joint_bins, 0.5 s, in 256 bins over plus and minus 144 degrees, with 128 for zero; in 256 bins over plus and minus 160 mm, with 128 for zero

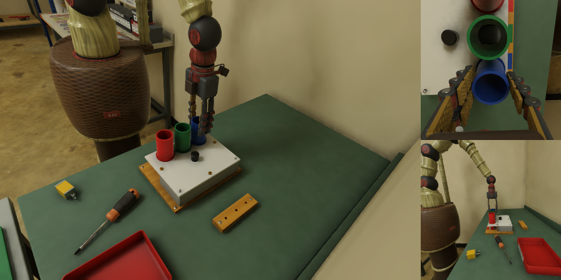R joints -29 17 31 101 0 31 102, 479 251 132, 0 0 -100, -95 -30 0, 49. Torso joints 300. Base. Camera 1033 9 581, -68 36 -64, 40 91 9

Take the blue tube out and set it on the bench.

128 125 126 129 128 132 128 70 128 128 128 128
